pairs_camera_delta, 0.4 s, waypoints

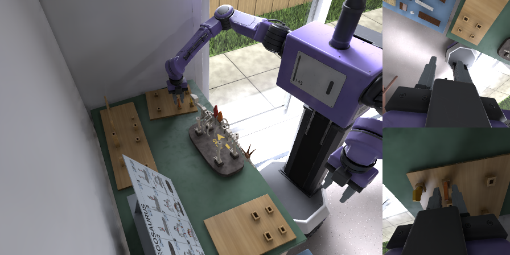R -64 -137 1453, 4 67 74, -97 20 -12, 24. L 378 162 742, 4 68 74, -59 -58 56, 40. Base. Camera 1822, -4 -67 -74

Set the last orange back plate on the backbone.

R: position x=+0 y=+0 z=+0 rotation rx=+0.0 ry=+0.1 rz=+0.1 grip=-8 | L: position x=+0 y=+0 z=+0 | base forward=+0 left=+0 turn_left=+0.0
